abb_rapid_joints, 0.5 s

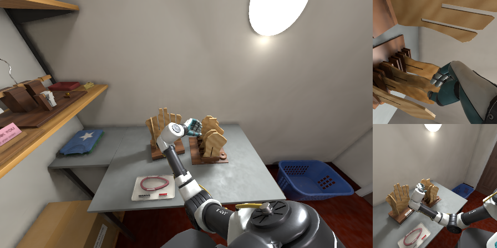R joints 27 1 90 -59 -84 -12, 489 -410 223, -32 -80 -50, 93 -37 0, 17, tips 15 31 125, 21 62 125, 4 63 126, -12 63 121, -27 65 109. Torso joints 361. Base. Head -33 36. Camera 79 -51 696, 66 -44 -61, -54 -84 1
MoveAbsJ [26.9,1.3,89.9,-58.9,-84.1,-11.7], vmax, fine, tool0;
g_MoveTo 16.8;
Set_thumb [15.3,30.8,124.8];
Set_index [21.5,62.3,125.4];
Set_middle [4.5,62.8,125.5];
Set_ring [-12.5,63.3,121.2];
Set_little [-27.0,65.3,109.5];
Set_torso [360.9];
Set_base [0.0,0.0,0.0];
Set_head [-33.0,36.0];

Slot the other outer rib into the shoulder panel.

MoveAbsJ [29.0,2.8,84.2,-60.6,-87.8,-5.8], vmax, fine, tool0;
g_MoveTo 16.3;
Set_thumb [15.2,31.0,124.8];
Set_index [21.5,62.4,126.1];
Set_middle [4.5,63.3,125.1];
Set_little [-27.1,65.6,109.5];
Set_base [-0.1,0.0,0.0];
